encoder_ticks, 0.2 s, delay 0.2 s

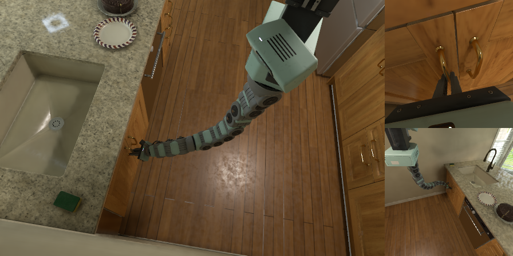R joints 54 4 -2 18 -32 -15 -142, 403 -536 612, 14 -73 -67, -98 -20 0, 11. Torso joints 308. Base. Camera 762 -107 2074, -41 -10 -91, -38 92 8
2667,2094,2021,2258,1684,1879,431,11,308,0,0,2048

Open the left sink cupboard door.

2653,2085,2018,2267,1672,1875,440,0,308,0,0,2048
